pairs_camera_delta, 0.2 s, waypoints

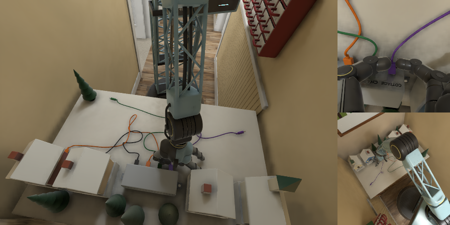R 13 207 645, -10 64 76, 99 12 3, 7, tips 0 -17 158, 30 124 157, 0 13 160, -30 122 159. Base. Camera 676, 2 -54 -84

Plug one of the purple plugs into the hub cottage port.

position x=+3 y=+7 z=-7 rotation rx=-0.4 ry=-0.2 rz=-0.5 grip=-2 thumb thumb_x=+0 thumb_y=+1 thumb_z=+0 index index_x=+0 index_y=+0 index_z=+0 middle middle_x=+0 middle_y=+0 middle_z=+0 ring ring_x=+0 ring_y=+3 ring_z=-2 | base forward=+0 left=+0 turn_left=+0.0
